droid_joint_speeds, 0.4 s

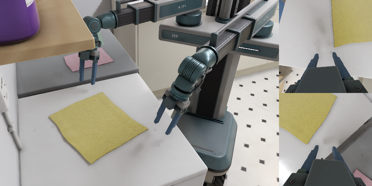R joints 33 74 74 10 -74 -33, 589 -470 40, 32 -1 -95, -2 -100 1, 48. L joints -16 116 146 13 -77 -12, 726 -74 40, 16 -28 -95, -45 -88 18, 48. Torso joints 627. Camera 1352 100 675, -73 -31 -61, -39 92 0

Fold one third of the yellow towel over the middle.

[-0.08, 0.049, 0.048, 0.04, 0.12, 0.07, 0.40, -0.31, -0.002, -0.003, -0.01, 0.17, -0.10, 0.40, -0.001]
